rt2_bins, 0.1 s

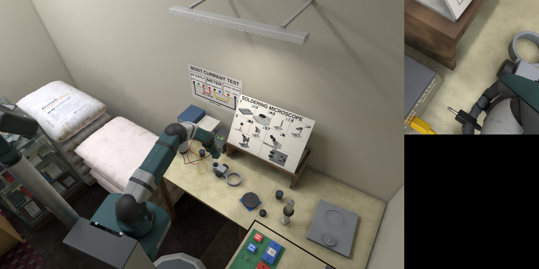R 704 -41 882, 41 52 -74, -23 -73 -64, 0, tips 19 34 106, 19 54 108, 6 45 62. Base. Camera -246 -500 2156, 61 33 -72, 38 -92 -9

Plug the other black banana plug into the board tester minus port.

0 129 128 127 128 128 127 255 128 128 128 128 128 128 128 128 128 128 128 128
